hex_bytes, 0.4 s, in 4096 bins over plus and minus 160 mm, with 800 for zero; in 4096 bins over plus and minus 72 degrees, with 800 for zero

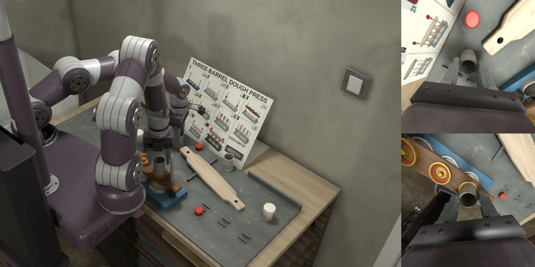R -100 1056 1090, 0 100 0, 100 0 0, 49. L -42 1157 1343, 0 100 0, -31 0 -95, 40. Base. Camera 1226, 3 65 76, 100 -4 0

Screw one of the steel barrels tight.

7F780A80680B8086AE7978008008008008008009D9800800800
